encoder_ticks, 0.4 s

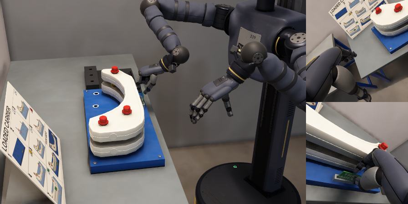R joints 100 33 -116 122 -135 100 -50, 514 -176 88, 21 -14 -97, 77 -58 25, 0, tips 14 37 124, 16 58 125, 7 45 64, -10 42 57, -22 41 51. L joints 66 55 -30 93 72 -92 4, 579 355 257, 0 0 -100, -94 35 0, 96, tips 15 12 123, 21 -106 124, 4 -106 125, -13 -107 122, -28 -104 102. Torso joints 630. Base. Camera 1308 1228 903, -45 -76 -47, -86 51 1
3188,2419,728,3437,517,3187,1479,0,14,37,124,16,58,125,7,45,64,-10,42,57,-22,41,51,2793,2675,1710,3105,2866,998,2088,96,15,12,123,21,-106,124,4,-106,125,-13,-107,122,-28,-104,102,630,0,0,2048

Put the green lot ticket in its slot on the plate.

3289,2417,754,3487,627,3215,1476,4,15,33,124,15,60,125,6,45,72,-10,41,63,-22,40,56,2793,2675,1710,3105,2866,998,2088,96,15,12,123,21,-106,124,4,-106,125,-13,-107,122,-28,-104,102,630,0,0,2048
